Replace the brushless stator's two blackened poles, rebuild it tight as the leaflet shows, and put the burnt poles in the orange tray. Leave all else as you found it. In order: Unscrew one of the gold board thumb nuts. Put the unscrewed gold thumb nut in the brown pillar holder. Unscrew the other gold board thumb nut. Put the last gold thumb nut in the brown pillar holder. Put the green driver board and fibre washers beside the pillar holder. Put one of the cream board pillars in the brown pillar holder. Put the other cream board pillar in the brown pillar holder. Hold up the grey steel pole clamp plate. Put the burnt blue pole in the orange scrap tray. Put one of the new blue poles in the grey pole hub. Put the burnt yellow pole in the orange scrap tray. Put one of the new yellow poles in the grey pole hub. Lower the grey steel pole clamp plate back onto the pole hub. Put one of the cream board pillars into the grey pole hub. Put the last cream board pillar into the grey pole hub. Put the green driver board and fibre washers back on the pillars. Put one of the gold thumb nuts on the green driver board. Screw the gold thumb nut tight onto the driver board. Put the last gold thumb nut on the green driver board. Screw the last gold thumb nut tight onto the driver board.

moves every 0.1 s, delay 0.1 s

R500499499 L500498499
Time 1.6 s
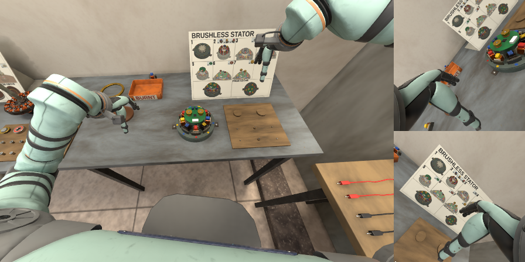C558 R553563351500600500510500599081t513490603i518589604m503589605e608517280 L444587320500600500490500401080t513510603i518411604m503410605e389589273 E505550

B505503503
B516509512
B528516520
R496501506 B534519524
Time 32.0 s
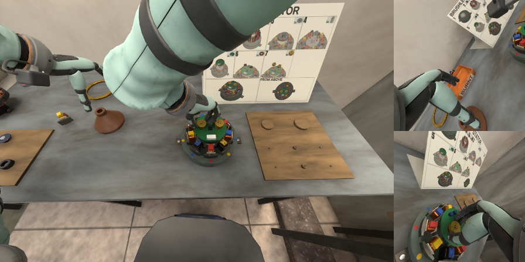C557 R504570303500600500591500541025t513520605i520558606m505558606e534482264 L440556317500600500468500405080t513510603i518411604m503410605e382560272 E503541

R501499499500498500500t500501499i499497499m500499499
R501499499500498500500t500508497i499495498m500497498
R500499499500495500500t501514495i499493497m500495497
R500499499500489500500t501518494i499491497m500493497
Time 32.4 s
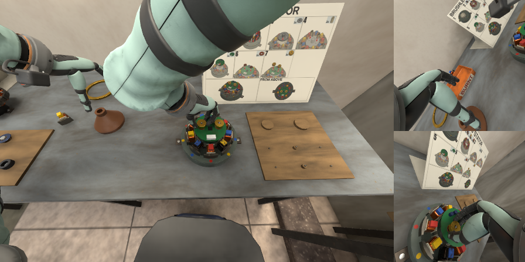C557 R503570303500600499590500545020t513523604i520555606m505555605e535482264 L440556317500600500468500405080t513510603i518411604m503410605e382560272 E503541

R501498499500472500500t501516495
R502498499500455501500
R502498499500448501500
R501498499500447500500e558513523
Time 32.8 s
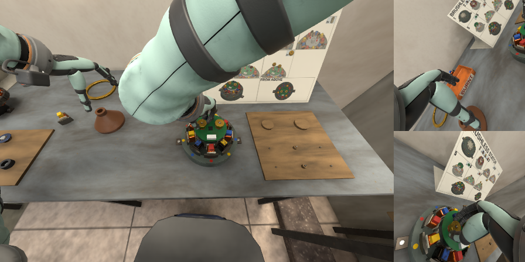C557 R504570303501600499565500576018t513524604i521555605m505555605e545480267 L440556317500600500468500405080t513510603i518411604m503410605e382560272 E503541

R501498499500446500500
R501498499500446501500
R501498499500447501500
R501498499500447501500
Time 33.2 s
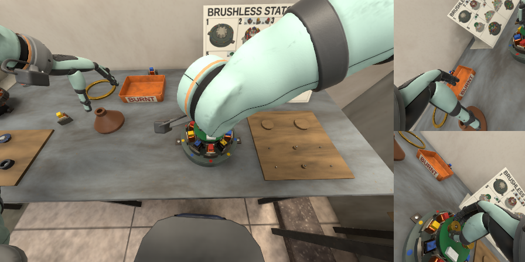C557 R503570303501600500478501597018t513524604i521554605m505555605e577493277 L440556317500600500468500405080t513510603i518411604m503410605e382560272 E503541

R501498499500448501500e548535505
R501498499500449501500
R500498499499449501500e527543510
R500499499499449501500
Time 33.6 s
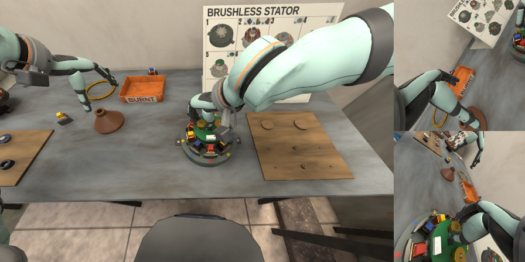C557 R503570303501600501415501552018t513524604i521554605m505555605e594509279 L439556317500600500468500405080t513510603i518411604m503410605e382561272 E503541

R501499499499448501500
R500499499499447500500
R500499499499446500500
R500499498499447501500
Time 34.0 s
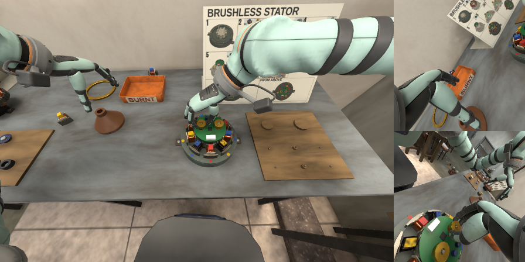C557 R503570303501600501403501476018t513524604i521555605m505555605e592526287 L439556317500600500468500405080t513510603i518411604m503410605e382561272 E503541

R500499498499457501500
R500498498499470500500
R500498497500477499500
R500498497500479499500e478521510
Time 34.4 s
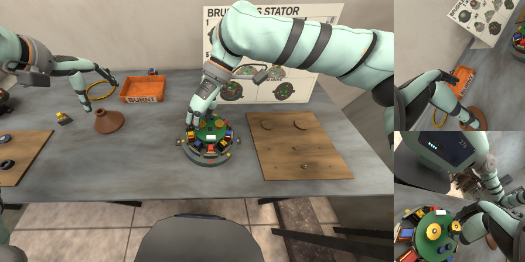C557 R503570303499600500430500429018t513524604i521555605m505555605e584530292 L440556317500600500468500405080t513510603i518411604m503410605e382561271 E503541

R499498496499480499500e471558511
R500499498500487500500e473560507
R501499499
hold
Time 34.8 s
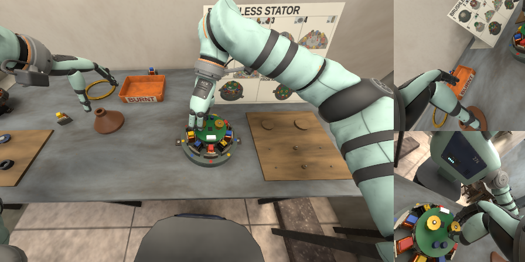C557 R503570303499600500452500412018t513524604i521554605m505555605e574549295 L440556316500600500468500405080t513510603i518411604m503410605e382560271 E503541

hold
Rt502515496m500494498
R501499498500501499500t501507498i499497499m500497499
R501499498500503500500t500499500i500501500m500501500
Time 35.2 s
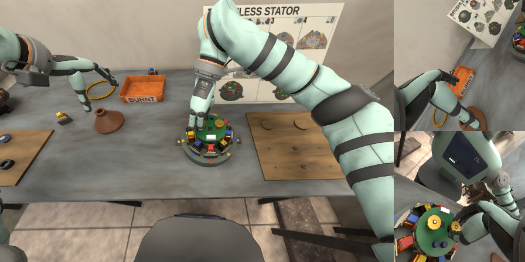C557 R503570303499600500452500412018t513523604i521554605m505555605e574549295 L440556317500600500468500405080t513510603i518411604m503410605e382560271 E503541

R501499498500508500500t500499500e503508499
R501499499500526500500t500499500i500502500m500502500
R501499499500545500500t500499500i500502500m500502500
R502498499500553500500t501497500i500504500m500504500
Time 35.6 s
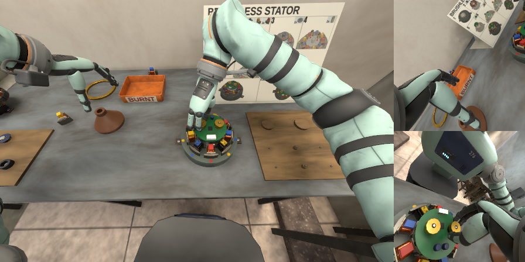C557 R503570303500600501429501430023t512521604i521556605m505556605e581553293 L440556316500600500468500405080t513510603i518411604m503410605e382560271 E503541

R501498499500554501500e532505488
R500498499500555501500i500503500
R500498499500555501500t500499500e522488491
R501498498500554501500
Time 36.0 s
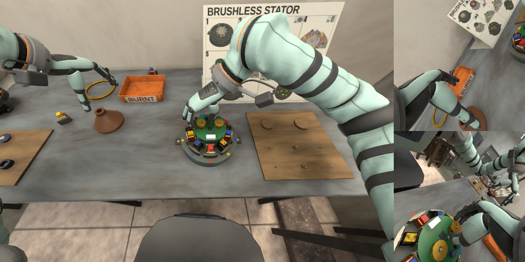C557 R503569303501600500400501495028t513518604i521559605m505560605e591552289 L439555316500600500468500405080t513510603i518411604m503410605e381560271 E503541

R501498498500554501500i499501500e505472499
R500499498501554500500m500501500
R500498499500554500500
R500498499500554500500
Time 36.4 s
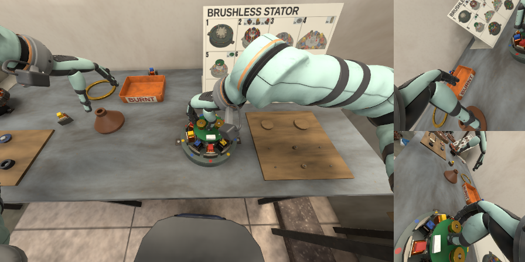C557 R503570303501600500429501571029t513518604i520560605m505560605e592540289 L439556317500600500468500405080t513510603i518411604m503410605e381561272 E503541

R500498499501554500500
R500497499501554500500
R500497499500554499500
R500498498499554498500e439441479
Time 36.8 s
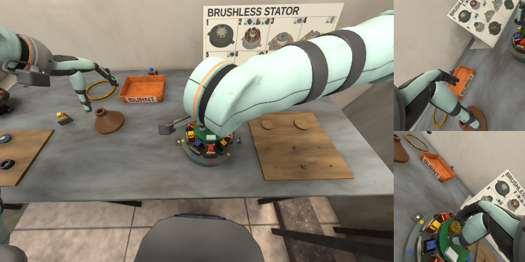C557 R503570303500600499514501599030t513518604i520561605m505561605e570508289 L440556317500600500468500405080t513510603i518411604m503410605e382560272 E503541

R501499497499554498500e429429456
R502498498500555499500e420434439
R501494500502551500500e426460443
R499494500502532501500e455485468
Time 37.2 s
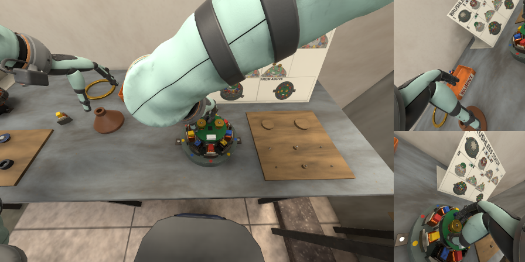C557 R504570303501600499582500557030t513518604i520561605m505561605e538482267 L440555316500600500468500405080t513510603i518411604m503410605e382560272 E503541

R500497500e484498490
hold
hold
R500498498500500500500
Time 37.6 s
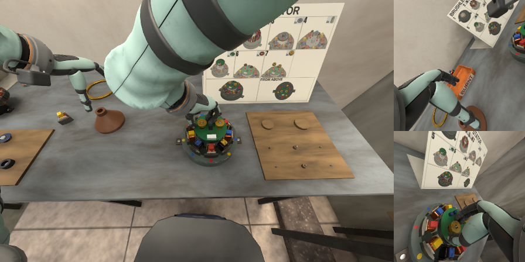C557 R504570303500600500591500541030t513518604i520561605m505561605e534482264 L440556317500600500468500405080t513510603i518411604m503410605e382560272 E503541

Rm500500501
Rt500505500i500495500m500496501
hold
R502499500500499500500i500495500m500495500
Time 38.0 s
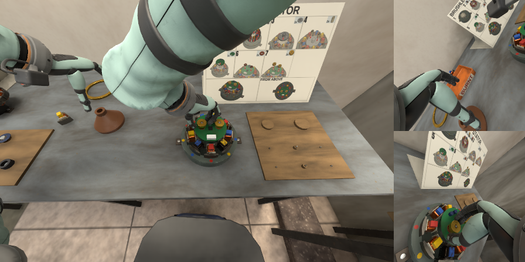C557 R503570303500600500591500541027t513520604i520559605m505559606e534482264 L440556317500600500468500405080t513510603i518411604m503410605e382560272 E503541

Rt499504500i501500500m500494500
R501498499500498500500t500499500i500501500m500494500
Rt500501500i500499500m500499500
R501499498500496500500t501506498i499495499m500497498
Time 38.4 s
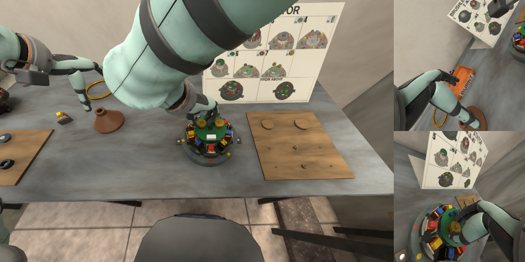C557 R504569303500600499590500543022t513521605i520557605m505555606e535481264 L440556317500600500468500405080t513510603i518411604m503410605e382560272 E503541

R500499498500493500500t501512497i499493499m500495497
R500499499500482500500t500509498i499495499m500496498
R501498499500463500500t500509498i499495499m500495498
R501498499500451500500t500510497i499494498m500494497e545501516
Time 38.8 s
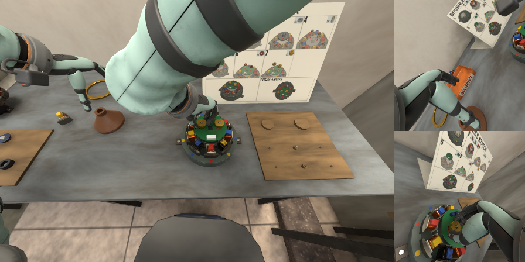C557 R504570303501600499578500562020t513523604i520555605m505555605e542480265 L440556317500600500468500405080t513510603i518411604m503410605e382560272 E503541

R501498499500447501500t500512497i499493498m500493497
R501498499500446501500t500514496
R500498498500447501500i499493498m499492497
R500498498500447501500
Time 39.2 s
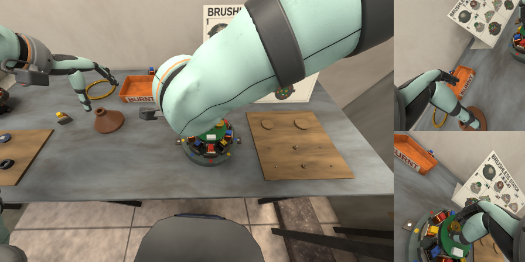C557 R503570303501600499518500598019t513523604i520555605m506555605e560483272 L440556317500600500468500405080t513510603i518411604m503410605e382560272 E503541

R501498499500447501500t501514496
R501498499500447500500
R501498498500447500500
R501499499500447501500
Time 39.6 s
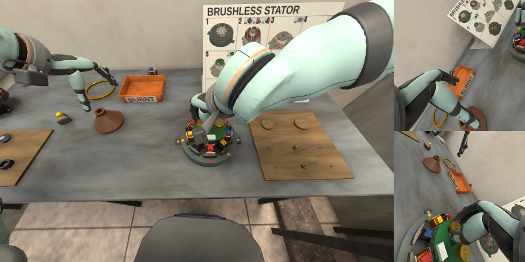C557 R503569303502600500433501574018t513524604i519555605m504555605e590502278 L439555316500600500468500405080t513510603i518411604m503410605e381560271 E503541

R501499499500448501500
R500498499499449501500
R500499499499448500500
R500499499499446500500
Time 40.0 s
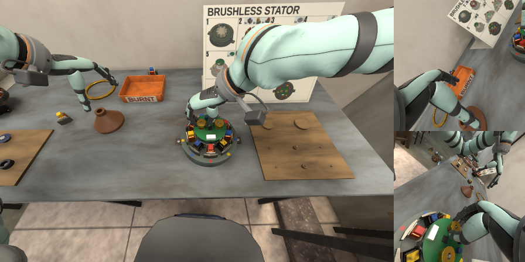C557 R503569303501600501400501505018t514524604i519555605m504554605e595519284 L439555316500600500468500405080t513510603i518411604m503410605e381560272 E503541

R500499498498446500500
R500499498498452501500
R499498498499466500500e474509512
R500498497500477500500
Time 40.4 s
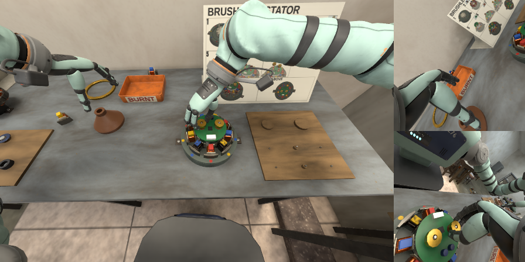C557 R503569303499600500423500436018t514524604i520555605m504554605e585528291 L440556316500600500468500405080t513510603i518411604m503410605e382560271 E503541

R500499496500480499500t498513496i499492498e481511508
R499499496499479499500e478532511
R499498496499480499500e469565511
R500499498501489500500t500515495i500494498m501495498e474558506
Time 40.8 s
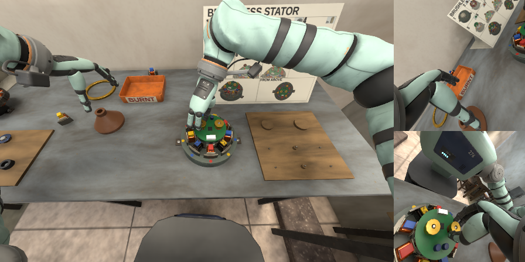C557 R503569303499600500447500415019t512522604i519553605m504553605e576544295 L439556316500600500468500405080t513510603i518411604m503410605e382560271 E503541

R500500499501497500500
hold
hold
Rt500513497i499496499m500495499
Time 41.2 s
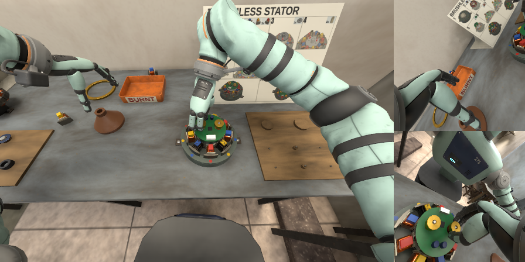C557 R503570303499600501453500412018t512523604i520553605m505554605e573550295 L439556317500600500468500405080t513510603i518411604m503410605e382560272 E503541

R501498499500501500500t500505499i499498499m500498499
R501498498500503500500t500499500i500501500m500501500
R501499498500508500500i500501500m500501500
R501499498500526499500t500498500i500502500m500502500
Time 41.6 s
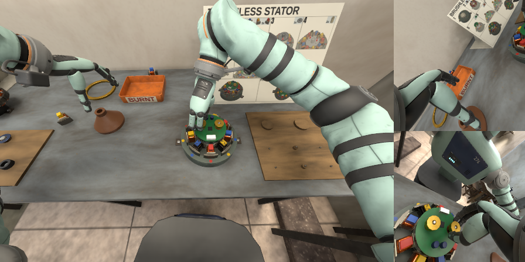C557 R503570303499600501451500413020t512521604i520554605m505554605e574550295 L440556317500600500468500405080t513510603i518411604m503410605e382560272 E503541

R501498498500544499500t500498500i500502500m500502500
R501498499500553501500t501497500i500503500m500503500e533513489
R501498499500554501500
R501498499500554501500t500499500i500503500m500503500e528498489
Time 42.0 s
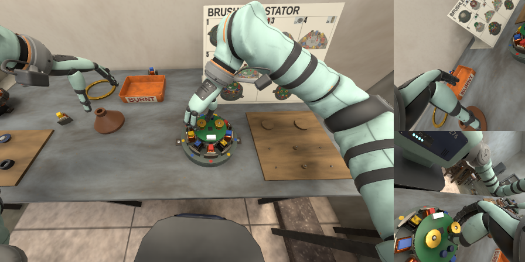C557 R503569303501600501407501464026t512518604i520557605m505557605e588553290 L440555316500600500468500405080t513510603i518411604m503410605e381560271 E503541

R501498499500554501500m500503500
R500499498500554501500i500502500
R500498498500554501500e504472499
R500498499500554500500t501500500
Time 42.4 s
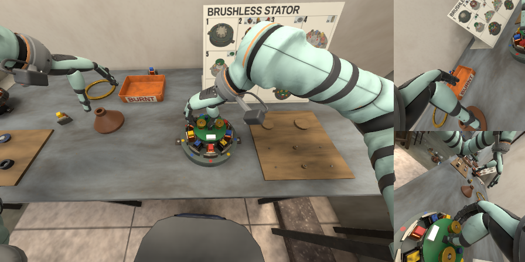C557 R503570303501600500410501544030t512518604i520560605m505560605e594544288 L439555317500600500468500405080t513510603i518411604m503410605e381560272 E503541

R500498499501554500500
R500498499501554500500
R500498499500554500500
R500498499500555500500
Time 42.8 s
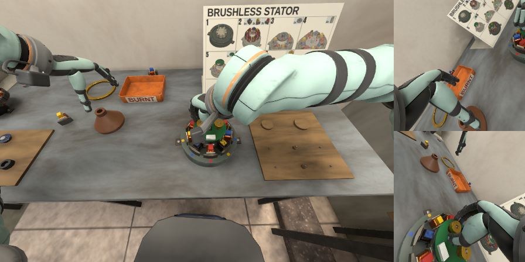C557 R503570303500600499471501596030t513518604i520560605m505561605e582521291 L439556317500600500468500405080t513510603i518411604m503410605e382560272 E503541

R500497499501555499500
R501497498500554498500e442440479
R501499497499554498500e430431458
R501498498500554498500e420434440
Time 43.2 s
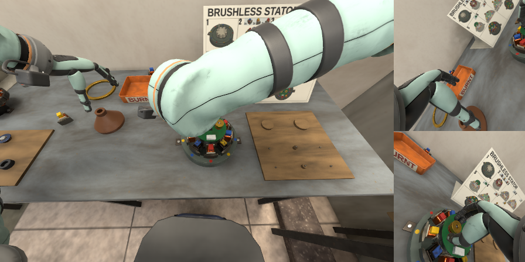C557 R503570303501600498551502586030t513518604i520560605m505561605e555493280 L440556317500600500468500405080t513510603i518411604m503410605e382560272 E503541

R501494500502551499500e425459443
R500494500502532501500e456485467
Re484498490
hold
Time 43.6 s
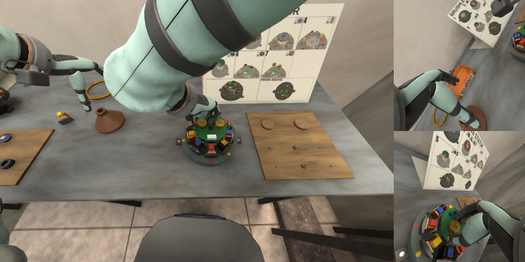C557 R504569303500600500591500542030t513518604i520560605m505561605e536482265 L440556317500600500468500405080t513510603i518411604m503410605e383560272 E503541

R502499499500500500500
Rt500502500i500499500m500498500
R499498498t500504500i500496500m500495500
R500498499500499500500
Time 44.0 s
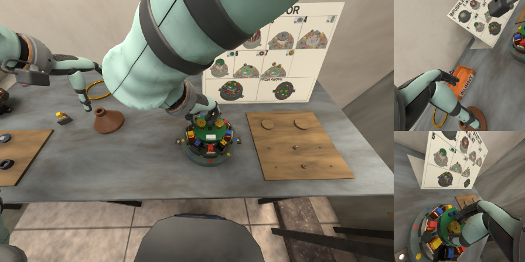C557 R503569303500600500591500542030t513518604i520560605m505560605e535482264 L440556317500600500468500405080t513510603i518411604m503410605e382560272 E503541

Rt500504500i500496500m500495500
R501499499500498500500t500503500i499501500m500501500
R501499499500498500500t500503500m500501500
R501499498500498500500t500502500i499499500m500498499
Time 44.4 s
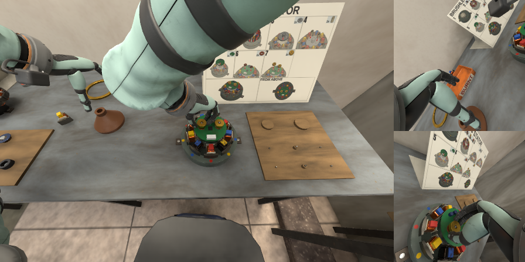C557 R503569303500600499590500543022t513522604i520557605m505556605e535482264 L440556317500600500468500405080t513510603i518411604m503410605e382560272 E503541

R501499498500495500500t500508498i500495499m500494498
R501498499500489500500t501513496i499492498m500491497
R501498499500472500500t501514495i499492498
R501498499500455500500t501514496i499492499m500492498
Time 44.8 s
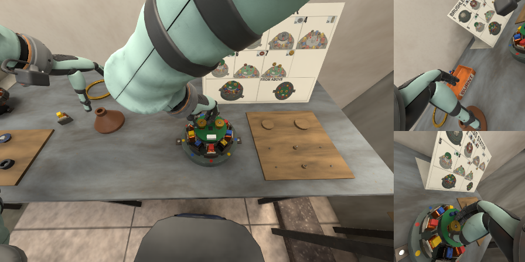C557 R503569303500600499586500552020t513524604i520557605m505555605e537481264 L440556317500600500468500405080t513510603i518411604m503410605e382560272 E503541

R501498499500448501500e551505519
R501498499500447501500i499492498
R500499499500447501500t500513496
R500499499500447501500
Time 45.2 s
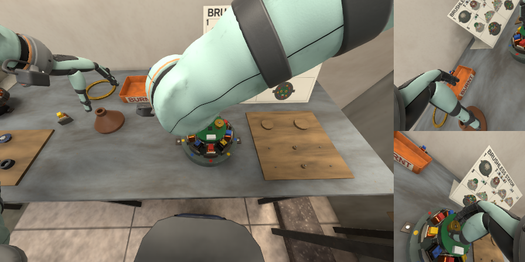C557 R503570303501600499517500598019t514524604i520556605m505555605e564485273 L440556317500600500468500405080t513510603i518411604m503410605e382561272 E503541

R500499499500447501500
R500499499500447500500
R501499498500447500500
R500499498500447501500
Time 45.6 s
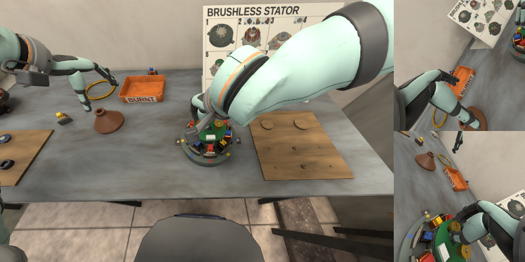C557 R503569303501600500440501580019t513524604i520555605m505555605e588501278 L439556317500600500468500405080t513510603i518411604m503410605e381561271 E503541

R500499499500448501500
R500499499500449500500
R500499499500448500500
R500499499499446500500
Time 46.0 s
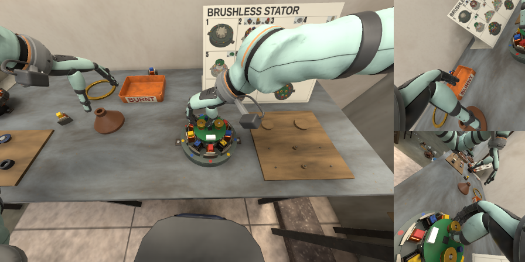C557 R503569303501600501401501514019t513524604i520555605m505555605e595517283 L439556317500600500468500405080t513510603i518411604m503410605e381560272 E503541

R500499499499446500500
R500499498500447501500
R500499498500458500500
R500499498500470499500
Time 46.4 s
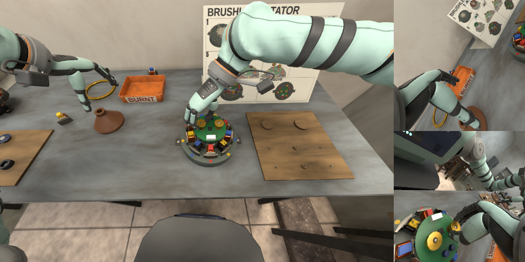C557 R503569303499600500420499440019t513524604i520555605m506555605e586529291 L439556316500600500468500405080t513510603i518411604m503410605e382560271 E503541

R501499497501476499500e479510509
R500499496500477499500e476535511
R500500496501479499500t502515496i499495499m499493497e469565511
R500501498e476551505
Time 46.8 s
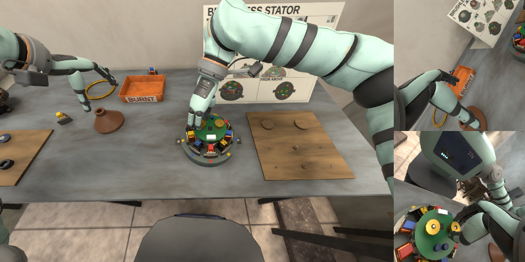C557 R503569302499600499448499415019t513522604i519553605m505553605e576544295 L439556316500600500468500405080t513510603i518411604m503410605e382560271 E503541

Re489519501
hold
R500500498501499499500
hold
